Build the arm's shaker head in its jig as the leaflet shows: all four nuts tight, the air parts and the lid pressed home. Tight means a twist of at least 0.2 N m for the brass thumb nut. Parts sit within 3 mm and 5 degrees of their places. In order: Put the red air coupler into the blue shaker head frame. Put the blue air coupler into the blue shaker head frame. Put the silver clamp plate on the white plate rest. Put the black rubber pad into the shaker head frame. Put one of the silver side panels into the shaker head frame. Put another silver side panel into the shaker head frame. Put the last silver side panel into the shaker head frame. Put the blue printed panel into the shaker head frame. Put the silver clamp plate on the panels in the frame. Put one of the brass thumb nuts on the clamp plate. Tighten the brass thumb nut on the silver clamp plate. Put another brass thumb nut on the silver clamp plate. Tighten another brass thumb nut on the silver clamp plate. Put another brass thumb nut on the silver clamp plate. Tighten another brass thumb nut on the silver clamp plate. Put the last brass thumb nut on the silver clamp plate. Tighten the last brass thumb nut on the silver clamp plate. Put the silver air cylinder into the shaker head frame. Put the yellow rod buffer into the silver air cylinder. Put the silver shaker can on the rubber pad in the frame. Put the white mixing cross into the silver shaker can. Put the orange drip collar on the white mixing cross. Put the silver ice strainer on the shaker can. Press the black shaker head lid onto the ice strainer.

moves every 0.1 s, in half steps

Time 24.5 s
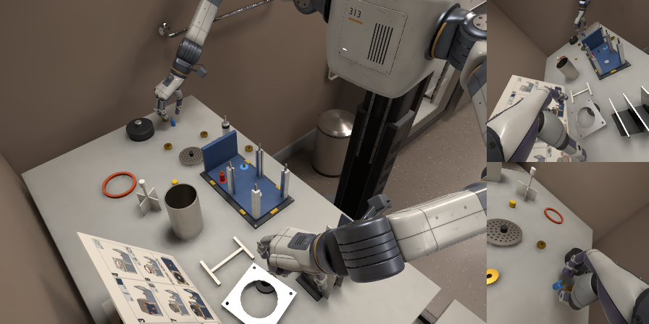C545 R431687494495600496423493437030t515524624i524569625m506569625r490540566l479539559e489591566 L518649325500600500579500438096t515512623i523394624m506394625r490459566l479461560e609606339

R500534500
R500526500
R500516500
hold
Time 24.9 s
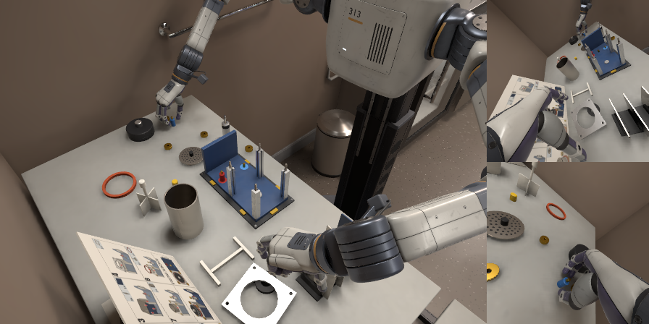C545 R431693494495600496422493437030t515524624i524569625m506569625r490540566l479539559e489596566 L518649325500600500579500438096t515512623i523394624m506394625r490459566l479461560e609606339

hold
hold
Rt500504500i500495500m500495500
hold
Rt500504500i500495500m500495500
